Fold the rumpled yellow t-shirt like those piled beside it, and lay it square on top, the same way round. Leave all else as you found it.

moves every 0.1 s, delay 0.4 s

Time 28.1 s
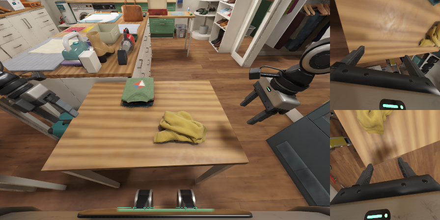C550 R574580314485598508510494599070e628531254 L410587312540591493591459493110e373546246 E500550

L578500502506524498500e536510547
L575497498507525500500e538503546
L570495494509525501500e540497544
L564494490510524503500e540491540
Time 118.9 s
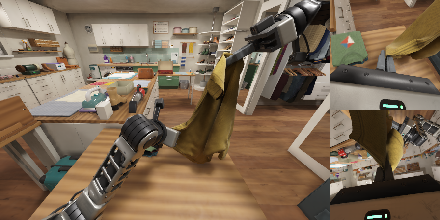C528 R543508340419557515482500402003e610512273 L504570337535562571587507451003e445594281 E503528

R508509489 L484487489496512507500e478478517
R508510489500498500500 L486487488496512506500e479477515
R508511490499497500500 L488485487495513506500e477472516
R507511490499497500500 L489484487495513507500e475467516
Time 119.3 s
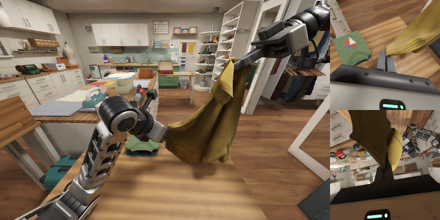C528 R547511335419557512485500401003e614515270 L497565332541569560575512435003e440588286 E503528

R507511490500497500500 L490484488496513507500e477467513
R507511489 L492484488496513506500e481470510
R507512489500497499500 L494482488496513506500e485469510
R507512489500497499500 L495481488497513506500e488468509
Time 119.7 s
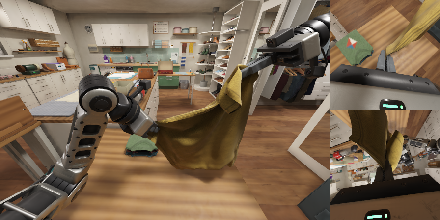C528 R550515331418557509489500401003e617518266 L491558327544577547560514422003e430578294 E503528

R507512488500496500500 L495480488497513506500e489467507
R507512487500496500500 L495480489497513506500e492467506
R507514488499497500500 L495479490498513507500e493466505
R506515488499497500500 L495478491498513506500e493466503
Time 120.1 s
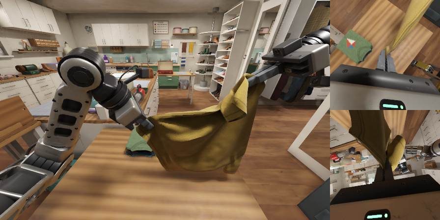C528 R553520326418557506493500400003e620521262 L487551322543583534543514411003e421564299 E503528

R506513489500497500500 L497479491497512505500e496467502
R505512490500497500500 L498482492498510505500e497471501
R504510493500497500500 L499486494499507504500e499479501
R503507495 L499490496499505502500e500487500
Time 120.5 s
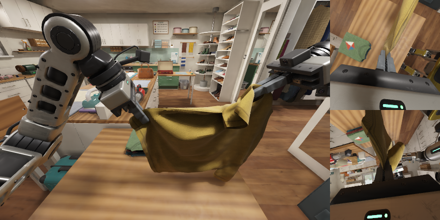C528 R556526321418557501498500400003e623524258 L485542317540589522523514404003e417549301 E503528

L499495498499503501500e500494500
Le500498500
hold
hold
